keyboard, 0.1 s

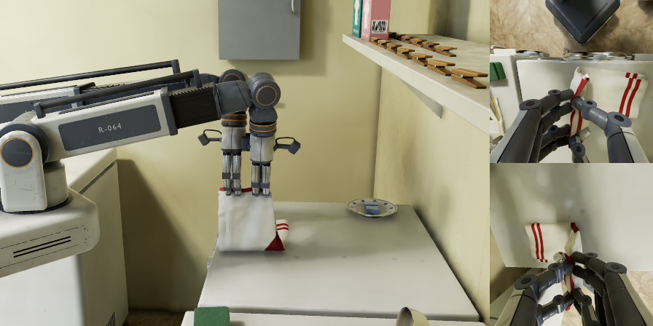R 38 409 1161, 0 98 20, -12 20 -97, 0, tips 0 -7 143, 12 8 145, -12 8 145. L -28 411 1168, -2 99 -17, 12 17 98, 0, tips 0 10 143, 12 -4 145, -12 -4 145. Camera 575, 0 28 96, 100 1 0

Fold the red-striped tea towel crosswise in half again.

R> d3 f13 w6 L> d3 f12 w8 i1
